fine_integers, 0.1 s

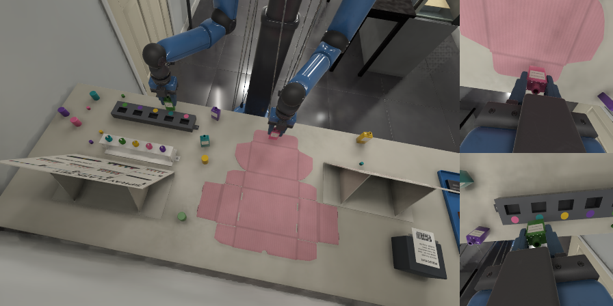R 360 -396 119, -1 0 -100, 11 -99 0, 37. L 391 64 92, 0 0 -100, 0 -100 0, 37. Base. Camera 891 -80 827, -44 -3 -90, -18 98 6
35991,-39603,11895,31362,1705,-86,3725,39082,6359,9203,-31408,-71,0,3726,0,0,0

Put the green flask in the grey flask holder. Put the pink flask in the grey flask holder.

35991,-39611,11920,31361,1706,-85,2800,39063,6359,9231,-31407,-72,-1,2800,-2,-4742,16
